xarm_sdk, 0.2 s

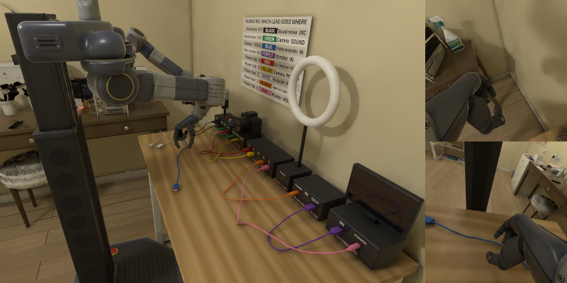R 309 100 74, -9 -34 -94, -96 27 0, 19, tips 15 23 124, 15 71 125, 6 44 74, -10 40 66, -21 39 60. L 457 543 102, 32 3 -95, 9 -100 0, 9, tips 17 -30 107, 17 -65 108, 7 -43 74, -10 -40 66, -21 -39 60. Base. Camera 131 -900 567, 27 87 -43, 96 -29 0
right.set_servo_cartesian([308.7, 99.6, 73.9, -179.9, -20.5, -105.7])
right.set_gripper_position(172)
right.move_thumb(15.4, 22.8, 124.1)
right.move_index(15.2, 70.6, 125.2)
right.move_middle(6.3, 43.7, 74.4)
right.move_ring(-10.0, 40.0, 66.3)
right.move_little(-20.9, 39.4, 59.6)
left.set_servo_cartesian([457.0, 543.1, 102.2, -179.8, -18.9, 5.1])
left.set_gripper_position(82)
left.move_thumb(17.4, -29.8, 106.7)
left.move_index(17.5, -64.6, 108.1)
left.move_middle(6.6, -43.3, 73.7)
left.move_ring(-10.0, -40.4, 66.1)
left.move_little(-21.0, -38.8, 59.9)
base.move(0.0, 0.0, 0.0)

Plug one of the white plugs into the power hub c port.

right.set_servo_cartesian([292.2, 121.4, 70.2, -180.0, -20.0, -113.2])
right.set_gripper_position(169)
right.move_thumb(15.5, 22.5, 124.2)
right.move_index(15.0, 70.7, 125.2)
right.move_middle(6.0, 43.9, 74.0)
right.move_little(-21.5, 39.3, 59.0)
left.set_servo_cartesian([457.0, 543.1, 102.1, -179.8, -18.9, 5.1])
left.set_gripper_position(84)
left.move_thumb(17.6, -29.4, 105.8)
left.move_index(17.3, -64.4, 108.1)
left.move_middle(6.6, -43.3, 73.8)
left.move_little(-20.8, -38.8, 59.9)
base.move(-0.1, 0.1, 0.0)
